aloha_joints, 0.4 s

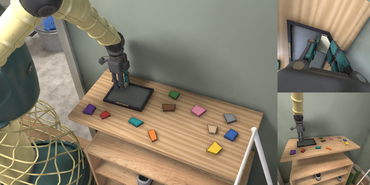R joints 134 3 38 118 -53 -36 -85, 573 57 35, 0 0 -100, 36 93 0, 36. Torso joints 630. Base. Camera 840 -1040 1076, -12 70 -71, 99 8 -10
[2.343, 0.052, 0.671, 2.067, -0.928, -0.634, -1.475, 0.32, 0.630, 0.000, 0.000, 0.000]

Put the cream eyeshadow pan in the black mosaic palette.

[2.336, 0.054, 0.671, 2.065, -0.927, -0.632, -1.478, 0.28, 0.630, 0.000, 0.000, 0.000]
